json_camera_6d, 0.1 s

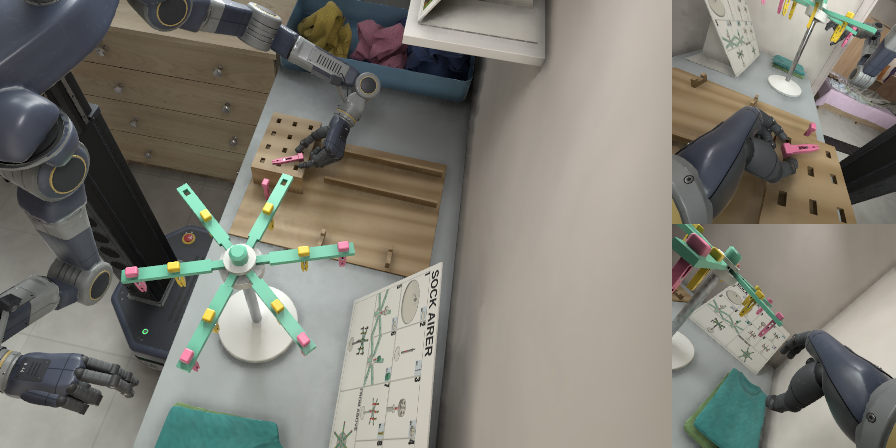R -357 263 808, 54 57 62, 84 -28 -46, 70, tips 15 4 125, 24 89 126, 6 89 125, -10 40 66, -21 39 60. L -86 -169 1287, -85 40 33, -20 -84 50, 20, tips 16 -23 124, 15 -72 126, 6 -43 74, -10 -40 66, -22 -39 59. Base. Camera 1893, 3 -51 -86
{"right": {"position": [-0.357, 0.263, 0.808], "rotation": [0.088, -0.772, 0.629, 0.839, -0.283, -0.464], "gripper": 0.070, "thumb": [0.015, 0.004, 0.125], "index": [0.024, 0.089, 0.126], "middle": [0.006, 0.089, 0.125], "ring": [-0.010, 0.040, 0.066], "little": [-0.021, 0.039, 0.060]}, "left": {"position": [-0.086, -0.169, 1.287], "rotation": [-0.483, -0.356, -0.800, -0.203, -0.843, 0.498], "gripper": 0.020, "thumb": [0.016, -0.023, 0.124], "index": [0.015, -0.072, 0.126], "middle": [0.006, -0.043, 0.074], "ring": [-0.010, -0.040, 0.066], "little": [-0.022, -0.039, 0.059]}, "base": [0.000, 0.000, 0.000]}

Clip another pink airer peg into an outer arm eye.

{"right": {"position": [-0.358, 0.263, 0.807], "rotation": [0.088, -0.773, 0.629, 0.839, -0.283, -0.464], "gripper": 0.071, "thumb": [0.015, 0.004, 0.125], "index": [0.024, 0.089, 0.126], "middle": [0.006, 0.089, 0.125], "ring": [-0.010, 0.041, 0.066], "little": [-0.021, 0.039, 0.060]}, "left": {"position": [-0.086, -0.170, 1.286], "rotation": [-0.482, -0.356, -0.800, -0.203, -0.843, 0.498], "gripper": 0.021, "thumb": [0.015, -0.022, 0.124], "index": [0.015, -0.072, 0.126], "middle": [0.006, -0.044, 0.074], "ring": [-0.010, -0.040, 0.065], "little": [-0.021, -0.039, 0.059]}, "base": [0.000, 0.000, 0.000]}
